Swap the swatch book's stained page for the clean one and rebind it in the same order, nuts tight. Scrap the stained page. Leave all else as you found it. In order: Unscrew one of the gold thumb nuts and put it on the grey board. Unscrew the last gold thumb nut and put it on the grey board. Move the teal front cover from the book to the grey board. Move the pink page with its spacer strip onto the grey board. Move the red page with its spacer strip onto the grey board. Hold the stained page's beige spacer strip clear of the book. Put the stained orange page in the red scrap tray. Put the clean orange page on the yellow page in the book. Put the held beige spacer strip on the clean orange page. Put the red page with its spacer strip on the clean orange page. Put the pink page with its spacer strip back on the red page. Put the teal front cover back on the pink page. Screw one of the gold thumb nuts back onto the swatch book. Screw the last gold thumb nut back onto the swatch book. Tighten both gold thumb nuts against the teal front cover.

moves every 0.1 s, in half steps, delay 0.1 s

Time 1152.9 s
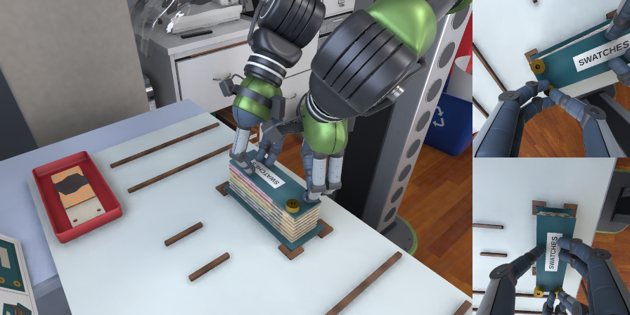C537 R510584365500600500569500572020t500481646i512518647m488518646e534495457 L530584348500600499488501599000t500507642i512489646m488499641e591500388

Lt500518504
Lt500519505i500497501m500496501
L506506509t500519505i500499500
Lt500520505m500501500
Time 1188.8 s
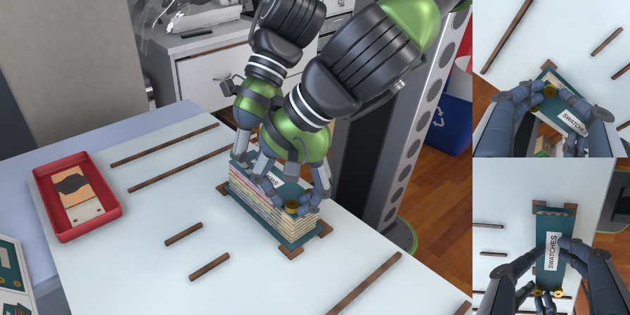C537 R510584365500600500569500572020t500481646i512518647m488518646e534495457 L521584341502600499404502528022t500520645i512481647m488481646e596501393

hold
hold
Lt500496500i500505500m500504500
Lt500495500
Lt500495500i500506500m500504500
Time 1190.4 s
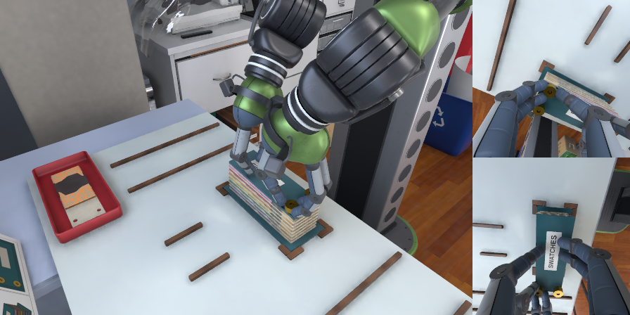C537 R510584365500600500569500572020t500481646i512518647m488518646e534495457 L521585342502600498419502558012t500515645i512485647m488486646e593500390

L501498501500586500500
L501498501501586499500
L503498503501584499500
L501498501501584499500
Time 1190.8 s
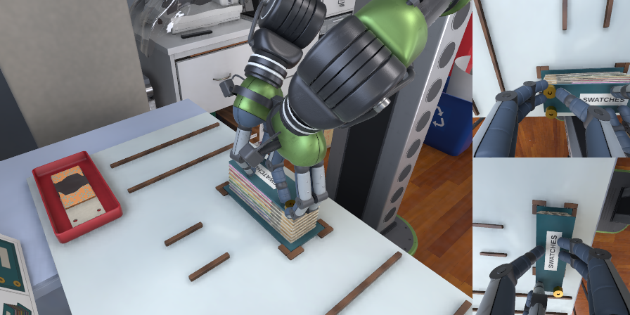C537 R510584365500600500569500572020t500481646i512518647m488518646e534495457 L521585341501600498459502591011t500515645i512487647m488487646e587498384

L501498501500584500500
L501498501500584500500
L501498501500586500500m500499500
L500498500501586499500
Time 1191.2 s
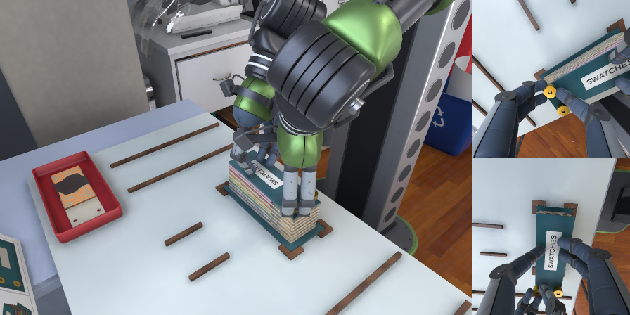C537 R510584365500600500569500572020t500481646i512518647m488518646e534495457 L521585342499600498509502600012t500516645i512485647m488487646e581496380

L501498501500580497500
L501498501499554499500
L501498501499528499500i500502499m500502500
hold
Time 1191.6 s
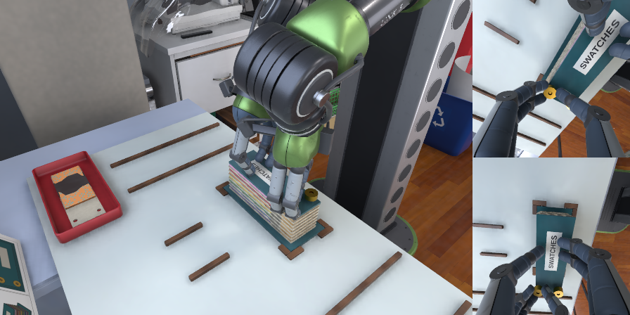C537 R510584365500600500569500572020t500481646i512518647m488518646e534495457 L521585342499600499550502587012t500515645i512487647m488486646e575494377

L501498501
hold
Lt500497499m500501499
L501494501t500499500i500501500m500501500
L501492501500494500500t500501500i500499500m500499500
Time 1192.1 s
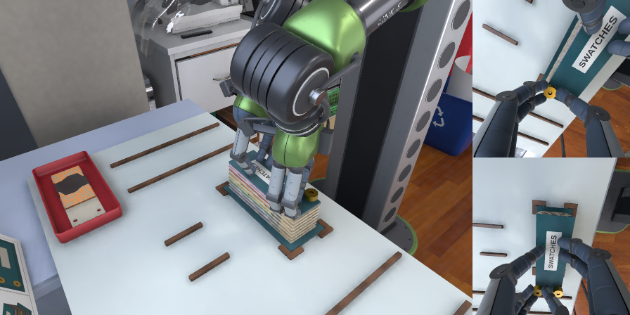C537 R510584365500600500569500572020t500481646i512518647m488518646e534495457 L521585342499600499552502586012t500515645i512487647m488486646e575494377

L500492503500466500500t500502500i500498500m500498500
L500494503500434500500t500503500i500496500m500496500
L500496503500410500500t500503500
L499498501499404501500i500496500m500497500
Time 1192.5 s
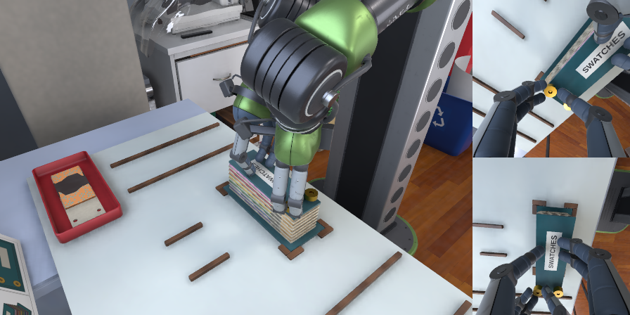C537 R510584365500600500569500572020t500481646i512518647m488518646e534495457 L521584341500600498529502596017t500518646i512484647m488483647e577495378

L500498503499402501500
L499498504500402503500
L500498503501400501500
L500500503501402501500
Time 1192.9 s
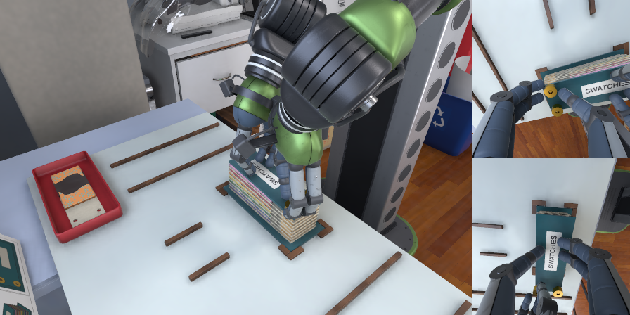C537 R510584365500600500569500572020t500481646i512518647m488518646e534495457 L521584341501600498469502595022t500520646i512481647m488481647e584497382

L499500501500402500500
L499500501499402501500
L500500500499402501500
L501500501499408501500
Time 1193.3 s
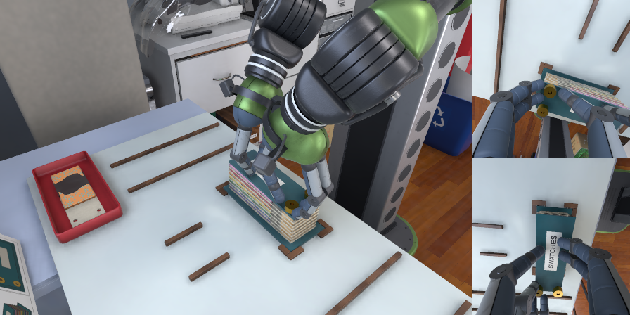C537 R510584365500600500569500572020t500481646i512518647m488518646e534495457 L521584341502600499420502560022t500520646i512481647m488481647e591500388

L500502503499436501500
L500502503499468501500
hold
hold
